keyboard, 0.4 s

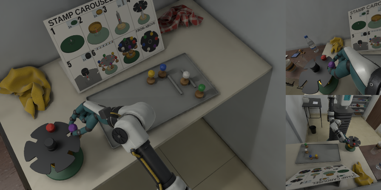R -196 730 327, -72 59 -37, -45 0 89, 10, tips 15 29 124, 15 63 125, 7 45 63, -10 43 56, -22 42 51. Base. Camera 885, 1 85 52, 100 -2 0

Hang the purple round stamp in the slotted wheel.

> a29 f2 w1 q6 x10
